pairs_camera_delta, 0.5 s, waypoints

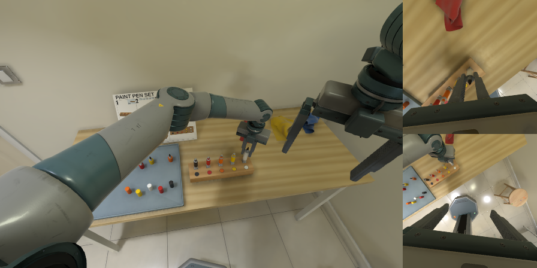R 259 56 386, 0 67 74, 86 38 -34, 128. L 217 89 843, 0 67 74, 89 34 -30, 24. Base. Camera 813, 0 -67 -75

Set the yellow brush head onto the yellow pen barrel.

R: position x=+0 y=+0 z=+0 | L: position x=+0 y=+0 z=+0 rotation rx=-0.1 ry=+0.3 rz=+0.4 grip=+20 | base forward=+0 left=+0 turn_left=+0.0
